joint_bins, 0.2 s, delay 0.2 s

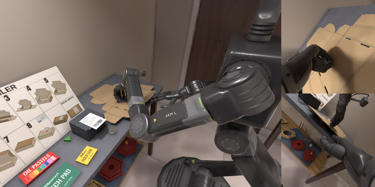R joints -5 35 -45 135 -17 -61 45, 314 -93 778, 28 9 -96, 91 29 29, 52, tips 67 79 83, 26 141 100, 4 152 104, -18 143 100, -40 121 87. L joints 50 11 -50 85 27 -80 28, 541 10 823, -9 4 -100, -93 36 10, 4, tips 15 -38 124, 21 -57 126, 4 -57 125, -12 -58 122, -28 -60 110. Torso joints 283. Base. Camera 97 631 1364, 40 -74 -55, -88 -48 1

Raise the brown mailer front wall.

130 128 128 128 130 126 127 141 128 128 128 128 128 128 128 128 128 128 128 128 128 128 128 128 128 128 128 128 128 128 20 127 129 128 128 128 128 128 128 128 128 128 128 128 128 128 128 128 128 128
